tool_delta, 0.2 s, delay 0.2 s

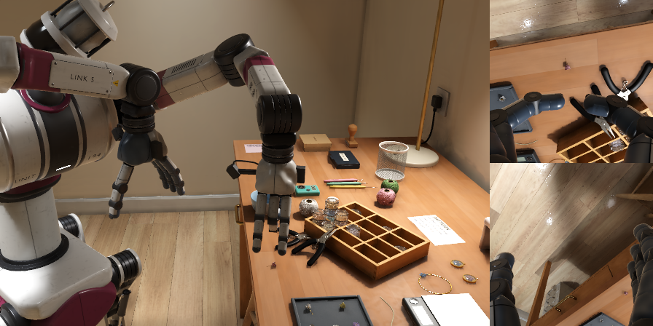R -199 437 839, 0 100 0, 66 0 76, 126, tips 0 -75 145, 23 74 147, 0 74 147, -23 74 147. L 63 482 806, 0 100 0, 17 0 99, 18, tips 0 21 128, 23 -102 130, 0 -14 128, -23 -99 132. Camera 576, 0 39 92, 100 0 0

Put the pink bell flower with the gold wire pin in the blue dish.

R500500500t500500500i500500500 L500499518500500499506t500500501i500500499m500494502r500496496
